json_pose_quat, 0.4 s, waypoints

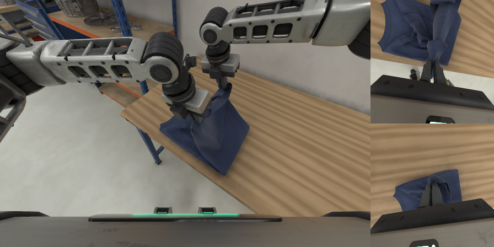R 518 -143 1003, 15 -34 -93, -55 -81 20, 4. L 351 -34 1009, 14 -34 -93, -55 -81 21, 8. Base. Head 0 54. Camera 112 0 1314, 58 0 -81, 0 -100 0
{"right": {"position": [0.518, -0.143, 1.003], "rotation": [0.143, 0.943, -0.276, 0.121], "gripper": 0.004}, "left": {"position": [0.351, -0.034, 1.009], "rotation": [0.144, 0.944, -0.273, 0.116], "gripper": 0.008}, "base": [0.000, 0.000, 0.000], "head": [0.000, 0.949]}

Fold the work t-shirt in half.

{"right": {"position": [0.497, -0.179, 1.003], "rotation": [0.145, 0.942, -0.277, 0.119], "gripper": 0.000}, "left": {"position": [0.338, -0.059, 1.009], "rotation": [0.151, 0.933, -0.308, 0.111], "gripper": 0.006}, "base": [0.010, 0.001, 0.072]}
